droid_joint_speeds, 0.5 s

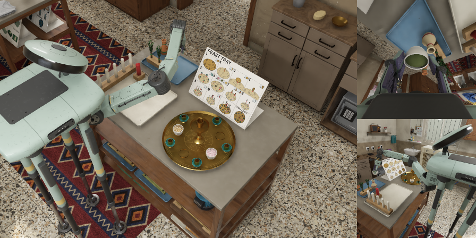R joints 39 108 -84 70 -69 82 -19, 880 46 1001, 22 27 -94, -80 60 -1, 57. Torso joints 620. Base. Camera -315 -1086 2377, 46 43 -78, 69 -73 1

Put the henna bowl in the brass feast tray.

[0.64, 0.02, 0.24, 0.52, 0.15, 0.10, -0.14, 0.61, 0.000, 0.000, 0.000, 0.000]
